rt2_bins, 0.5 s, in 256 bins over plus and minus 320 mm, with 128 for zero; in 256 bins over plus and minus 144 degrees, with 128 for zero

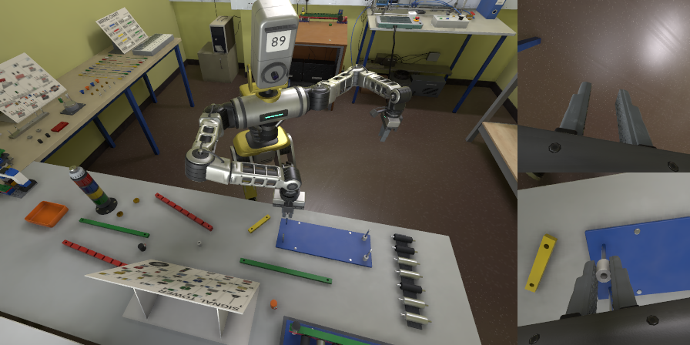R 419 -50 864, 0 0 -100, 43 90 0, 15. L 201 499 927, 0 0 -100, -90 43 0, 29. Base. Camera 874 -273 1665, -65 17 -74, 29 96 -4

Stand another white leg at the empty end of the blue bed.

0 128 128 123 128 128 128 255 128 128 128 128 128 128 188 128 128 128
